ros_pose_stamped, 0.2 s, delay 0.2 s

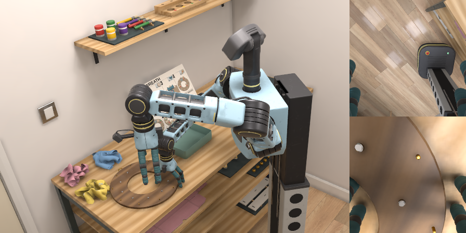R 408 -146 16, 1 0 -100, -91 41 -1, 105, tips 18 -61 131, 19 60 131, -19 60 131, -19 -60 131. L 452 358 524, 0 0 -100, 0 -100 0, 112, tips 19 66 131, 19 -66 131, -19 -66 131, -19 66 131. Base. Camera 396 1271 1242, -3 -85 -53, -99 10 -10
right_pose: {position: {x: 0.4083, y: -0.1463, z: 0.0159}, orientation: {x: -0.545, y: 0.838, z: -0.002, w: 0.003}}
right_gripper: {position: 0.1051}
right_thumb: {thumb_x: 0.0180, thumb_y: -0.0613, thumb_z: 0.1309}
right_index: {index_x: 0.0186, index_y: 0.0600, index_z: 0.1314}
right_middle: {middle_x: -0.0186, middle_y: 0.0600, middle_z: 0.1314}
right_ring: {ring_x: -0.0186, ring_y: -0.0598, ring_z: 0.1314}
left_pose: {position: {x: 0.4521, y: 0.3581, z: 0.5243}, orientation: {x: 1.000, y: 0.000, z: -0.001, w: 0.001}}
left_gripper: {position: 0.1117}
left_thumb: {thumb_x: 0.0186, thumb_y: 0.0661, thumb_z: 0.1310}
left_index: {index_x: 0.0186, index_y: -0.0661, index_z: 0.1310}
left_middle: {middle_x: -0.0186, middle_y: -0.0661, middle_z: 0.1310}
left_ring: {ring_x: -0.0186, ring_y: 0.0661, ring_z: 0.1310}
base: {forward: 0.0000, left: 0.0000, turn_left: 0.000}

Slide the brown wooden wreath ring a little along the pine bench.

right_pose: {position: {x: 0.4189, y: -0.1178, z: 0.0159}, orientation: {x: -0.541, y: 0.841, z: 0.000, w: 0.002}}
right_gripper: {position: 0.1003}
right_thumb: {thumb_x: 0.0190, thumb_y: -0.0574, thumb_z: 0.1320}
right_index: {index_x: 0.0186, index_y: 0.0601, index_z: 0.1309}
right_middle: {middle_x: -0.0186, middle_y: 0.0601, middle_z: 0.1309}
right_ring: {ring_x: -0.0186, ring_y: -0.0600, ring_z: 0.1309}
left_pose: {position: {x: 0.4518, y: 0.3574, z: 0.5246}, orientation: {x: 1.000, y: 0.000, z: -0.001, w: 0.000}}
base: {forward: 0.0000, left: 0.0001, turn_left: 0.000}
